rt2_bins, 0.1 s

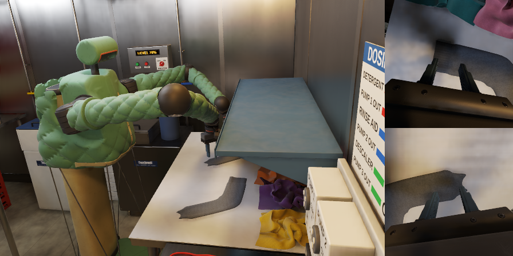R 612 105 955, 0 0 -100, -74 -67 0, 45. L 699 388 957, 42 6 -91, 15 -99 0, 45. Base. Camera 978 -1336 1646, -29 89 -34, 96 28 -8

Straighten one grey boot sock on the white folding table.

0 131 129 123 129 129 128 151 132 128 123 128 128 128 151 128 128 128
